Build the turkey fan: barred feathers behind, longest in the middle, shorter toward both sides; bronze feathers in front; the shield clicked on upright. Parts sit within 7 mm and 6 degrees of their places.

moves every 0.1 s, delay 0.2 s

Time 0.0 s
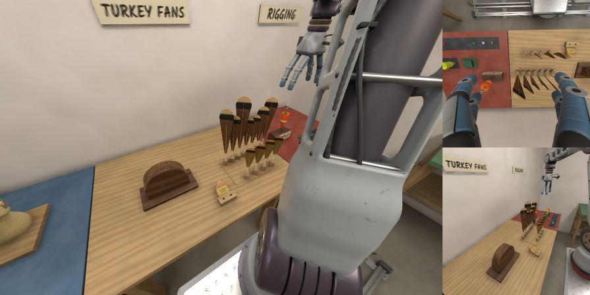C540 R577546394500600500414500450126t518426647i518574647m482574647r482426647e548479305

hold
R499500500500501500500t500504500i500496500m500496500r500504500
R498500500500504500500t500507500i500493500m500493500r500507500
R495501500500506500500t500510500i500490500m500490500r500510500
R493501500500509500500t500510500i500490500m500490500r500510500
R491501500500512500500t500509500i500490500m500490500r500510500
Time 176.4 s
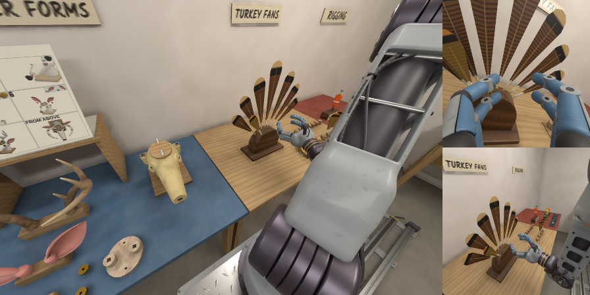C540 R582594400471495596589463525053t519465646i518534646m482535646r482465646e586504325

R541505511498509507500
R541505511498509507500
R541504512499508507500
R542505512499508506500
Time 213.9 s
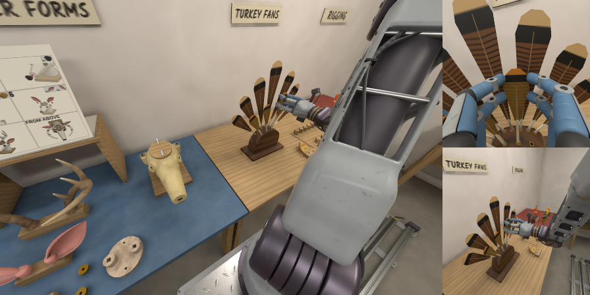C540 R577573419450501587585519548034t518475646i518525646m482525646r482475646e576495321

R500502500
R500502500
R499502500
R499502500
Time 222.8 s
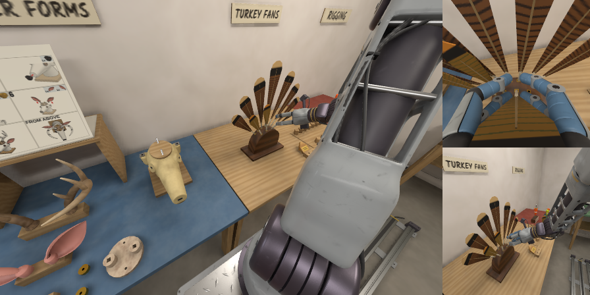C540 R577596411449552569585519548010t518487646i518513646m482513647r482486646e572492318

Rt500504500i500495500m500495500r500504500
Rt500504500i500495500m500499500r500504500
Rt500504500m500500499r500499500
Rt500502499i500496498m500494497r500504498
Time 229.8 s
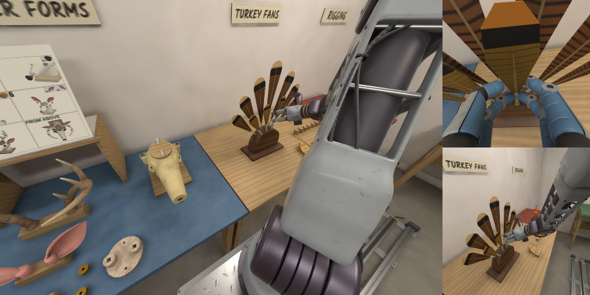C540 R573596419449553568585519549000t518493646i518505646m482509647r482491646e570493322

R498506499
R498505499
R499505500
R500505500
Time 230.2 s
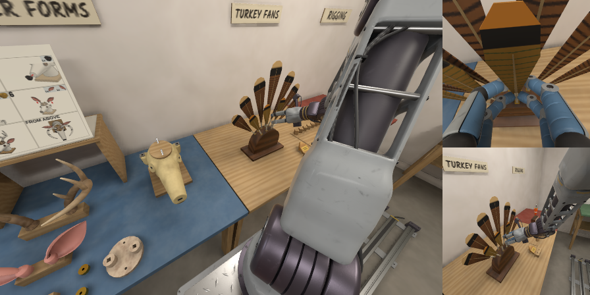C540 R572598418449553568585519549000t518493646i518505646m482509647r482491646e570494322

R499505500
R499504500
R499503500r500505498
R499502500
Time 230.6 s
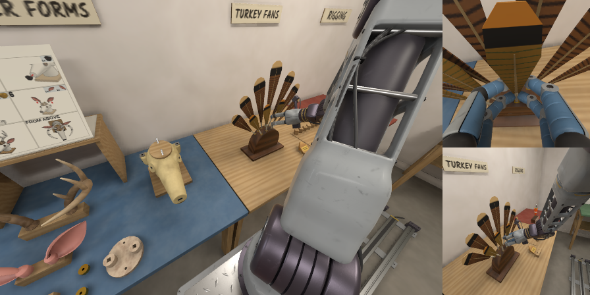C540 R572600418449553568585519549000t518493646i518505646m482509647r482491646e571495323

hold
hold
hold
hold
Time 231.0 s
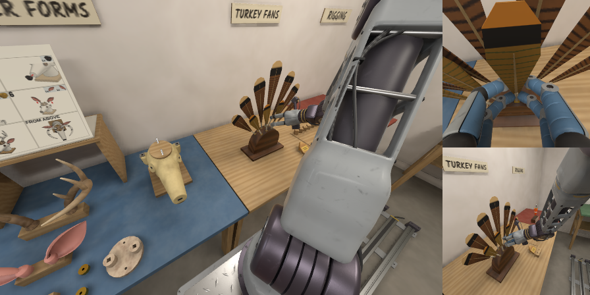C540 R572601418449553568585519549000t518493646i518505646m482509647r482491646e571495324

hold
hold
Rr500505499
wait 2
Rt500503499i500497499m500495498r500503499
Rt500501500i500499500m500499500r500500499
Rt500499500i500501500m500501500r500499500
hold
Rt500499500i500501500m500501500r500499500
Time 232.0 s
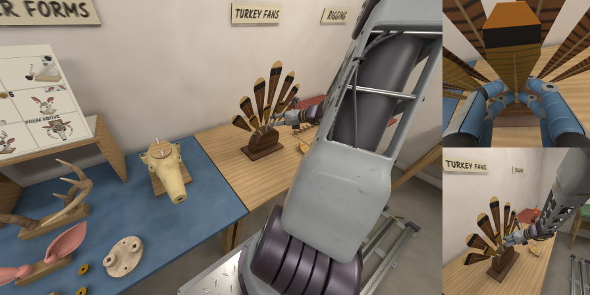C540 R572601418449553568585519549000t518492647i518506647m482510647r482491646e571495324

Rt500499500i500501500r500498500
Rt500495500i500505500m500505500r500495500
Rt500492500i500510500m500508499r500491500
Rt500491500i500512500m500508499r500491500
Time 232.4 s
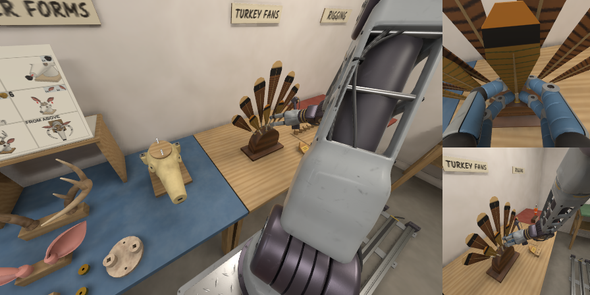C540 R572601418449553568585519549000t518491647i518507647m482511648r482489646e571495324

Ri500509500r500494500
Rr500498500
hold
hold
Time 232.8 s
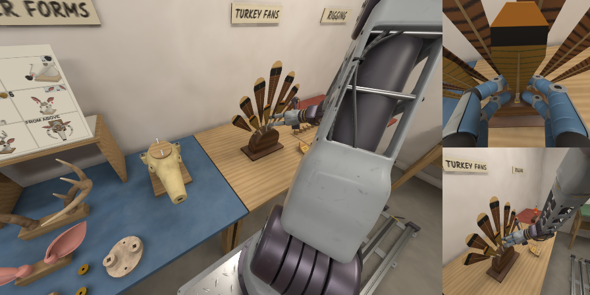C540 R572601418449553568585519549020t518482647i518518647m482519647r482481646e571495324

hold
R501501498
R502502497
R503502495
R503502494
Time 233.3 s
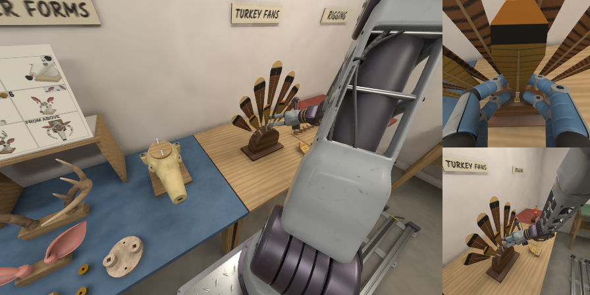C540 R572601418449553568585519549022t518481647i518519647m482520647r482480646e571495324

R504502492
R505503490
R507501488
R507500487
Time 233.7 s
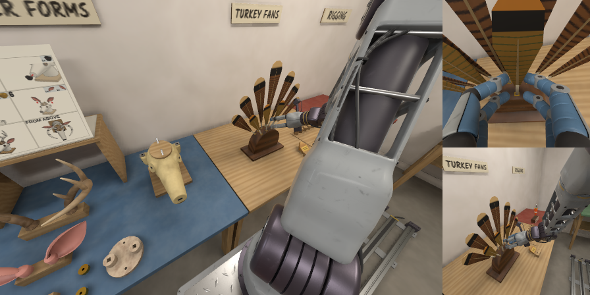C540 R574602415449553568585519549022t518481647i518519647m482520647r482480646e572495323

R507498488
R506498489
R504499493
hold
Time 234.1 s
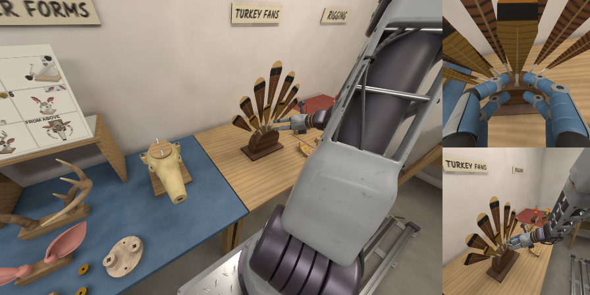C540 R577602409449553568585519549022t518481647i518519647m482520647r482480646e574494320

R500500500
hold
R501500499t500498500i500502500m500501500r500499500
R505499496t500494500i500505500m500505500r500495500
R511498493t500491500i500508500m500508500r500492500
R518498493502502499500t500490500i500510500m500511500r500489500
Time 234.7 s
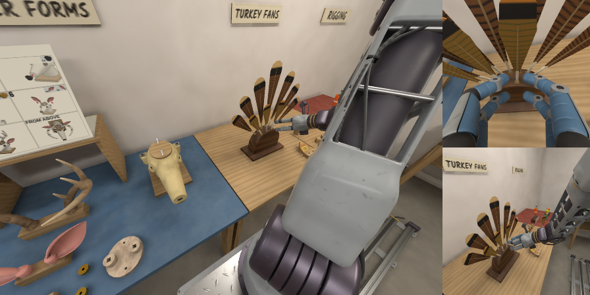C540 R577602408449553568585519549023t518481647i518520647m482520647r482480646e574493319

R524498495504505499500t500489500i500512500m500511500r500488500
R530497500506508499500m500508500
R533495506508510499500i500505500r500495500
R534494507510512499500
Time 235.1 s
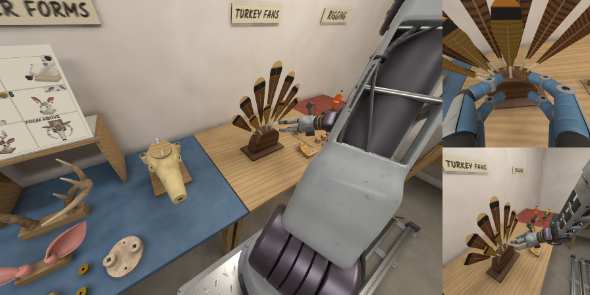C540 R585601406452551571587517546045t518469647i518530647m482530647r482470647e577493317

R534494506510512499500
R536494506510512498500
R537494508510512498500
R539496508510512499500
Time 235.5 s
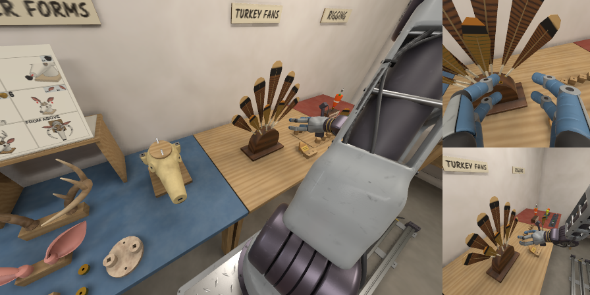C540 R599598408465542584594511533054t518465647i518535647m482534647r482465647e582495315

R540497510510512499500
R541499510509511499500
R541501511508510498500
R541503511507509499500
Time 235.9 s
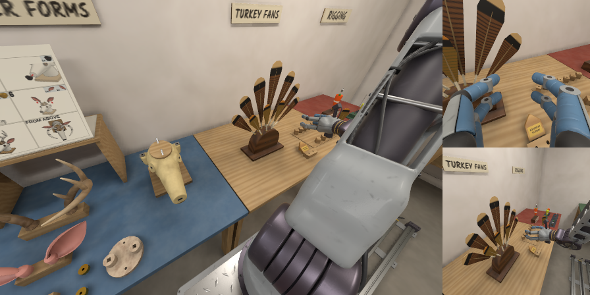C540 R617596412481529594598505518054t518465647i518535647m482534647r482465647e588500316

R540505510506508499500
R540507510506507499500
R540508511505506499500
R540508512505506499500
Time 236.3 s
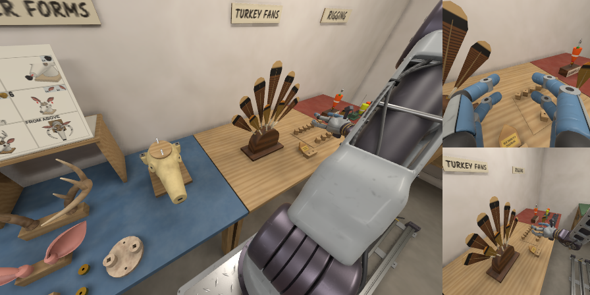C540 R635596417494520598600502506054t518465647i518535647m482534647r482465647e596508319

R540507513505506499500
R540507513505506500500
R541507511504505500500
R542508511504506499500
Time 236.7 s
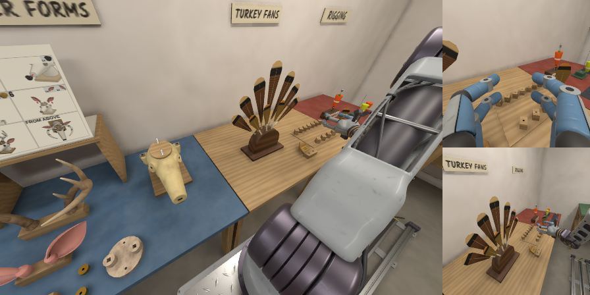C540 R652600422502512599600501498054t518465647i518535647m482534647r482465647e604518322

R542508513505506499500
R541509514505506499500
R540509514504506499500
R536509518503505500500
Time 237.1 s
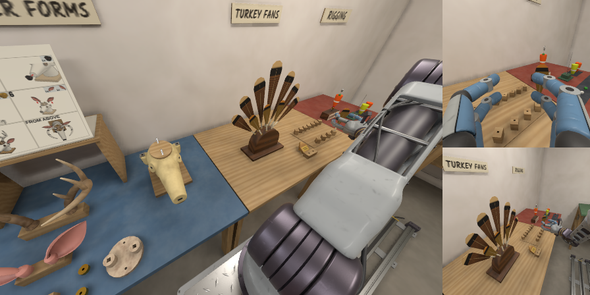C540 R670603427510506599600501490054t518465647i518535647m482534647r482465647e611531324

R531509524503504500500
R521508528
R511506528
R504503523
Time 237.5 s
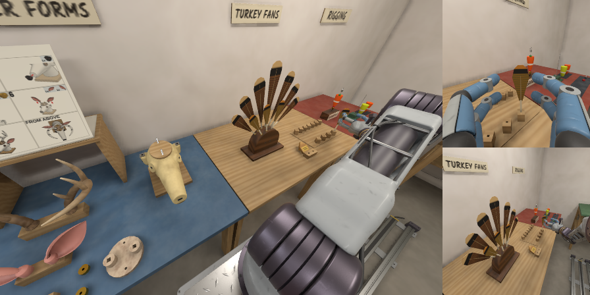C540 R686606435516501599599501484054t518465647i518535647m482534647r482465647e616548328

R502503517
R502502512
R502501511
R502501509
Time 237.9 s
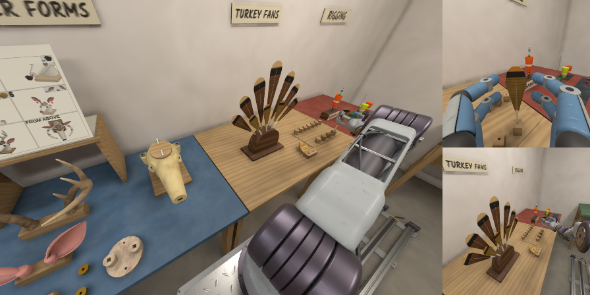C540 R690608445517500599599501483054t518465647i518535647m482534647r482465647e616558332

R501501508
R500501505
R499500503
R500499501
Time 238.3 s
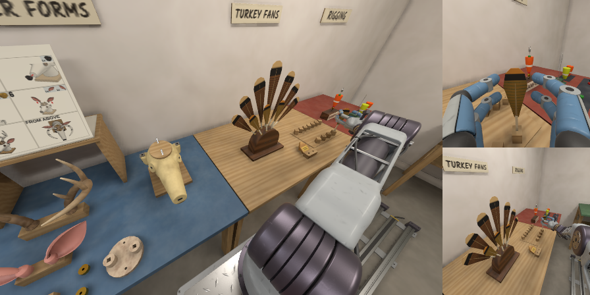C540 R691609449517500599599501483054t518465647i518535647m482534647r482465647e616563334

hold
hold
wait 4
R500500502t500501500i500498500m500498500r500502500
R500501504t500505499i500493499m500493499r500507499
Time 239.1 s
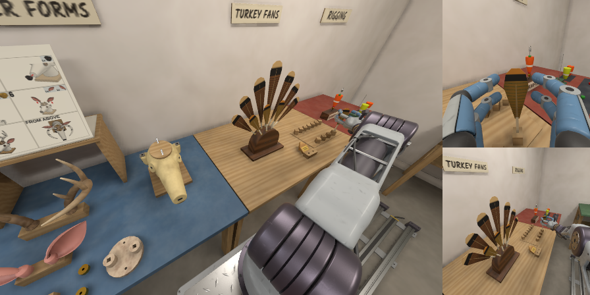C540 R690609450517500598598501483054t518465647i518535647m482534647r482465647e616563334

R500501504t500501500i500499500m500499500r500501500
R501500503t500501500r500500501
R501500502r500498500
Ri500501500r500499500
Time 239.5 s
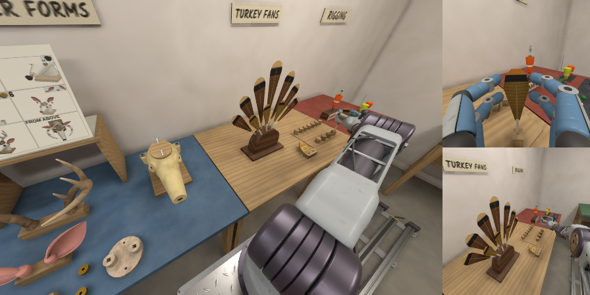C540 R691609451517500598598501483048t518467646i518531646m482531646r482468646e615565335

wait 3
Rt500503500i500497500m500496500r500503500
Rt500505500i500495500m500495500r500505500
Rm500495500
Rt500505500i500495500m500495500r500505500
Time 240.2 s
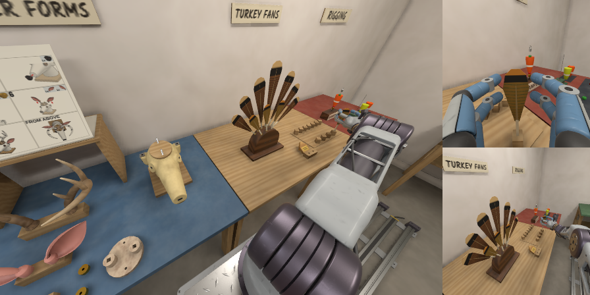C540 R691609451517500598598501483047t518469646i518532647m482531647r482468647e615566335

Rt500505500i500495500m500495500r500505500
Rt500505500i500495500m500495500r500505500
Rt501500500i500495500m500499500r500505500
Rt500502499i500496499m500495499r500503499
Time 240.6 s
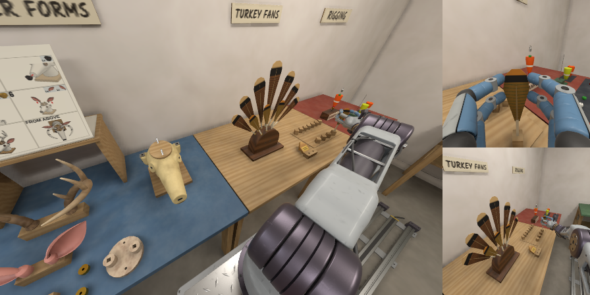C540 R691609451517500598598501483036t518474647i518526647m482526647r482474647e615566335

Rt500506498i500491497m500490497r500508497
Rt500508498i500490497m500488497r500510497
hold
Rm500490497
hold
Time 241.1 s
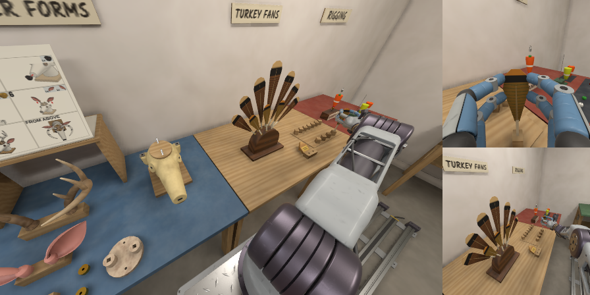C540 R691609451517500598598501483034t518475646i518525646m482525647r482475646e615566335

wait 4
R500498500
R499496500
R499494500
R500492501
R500484501
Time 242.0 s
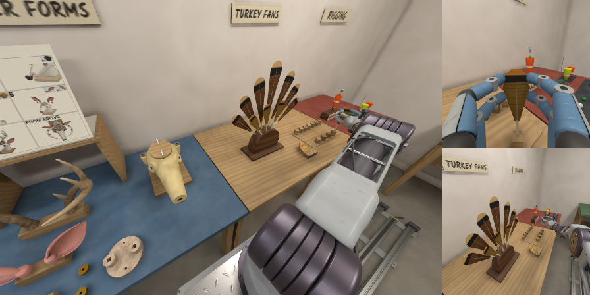C540 R691608451517500598598501483034t519475646i518525646m482525647r482475646e615565335

R498476501
R494471499
R488471497500498502500
R479476493499496504500
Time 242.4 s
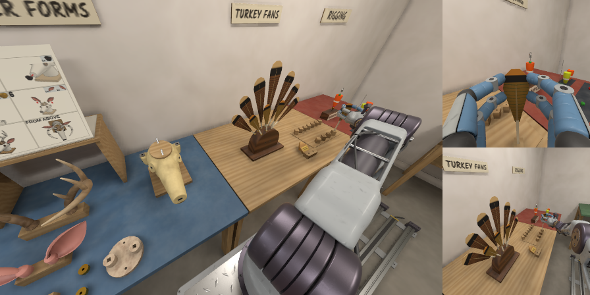C540 R690600452517500598598501483034t519475646i518525646m482525646r482475646e615560334

R472485491499494505500
R467489490499494505500
R466491490499494505500
R464489488499493505500
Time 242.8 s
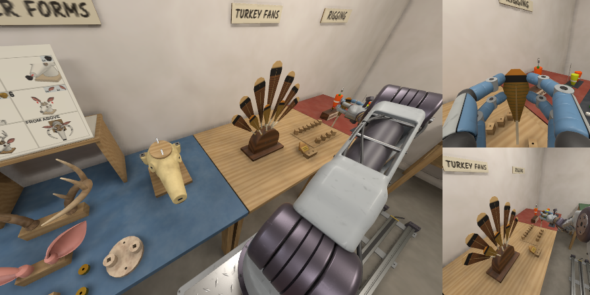C540 R680591448511502599599506488034t519475646i518525646m482525646r482475646e611545333

R465490486498493505500
R466489486498493505500
R466490488499493505500
R466490489499493506500
